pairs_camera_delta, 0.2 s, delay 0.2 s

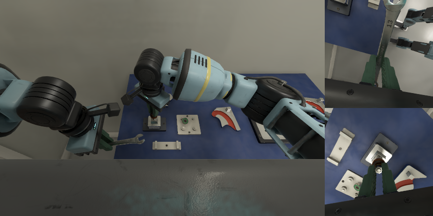R -34 14 544, -1 58 82, -76 -54 37, 13. L -160 107 427, 21 56 80, 7 81 -58, 12. Base. Head 0 54. Camera 552, 0 -59 -81

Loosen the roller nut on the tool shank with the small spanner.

R: position x=+0 y=+0 z=+0 rotation rx=+0.2 ry=-6.5 rz=-9.0 grip=-4 | L: position x=+0 y=+0 z=+0 grip=-12 | head pan=+0.0 tilt=-0.1
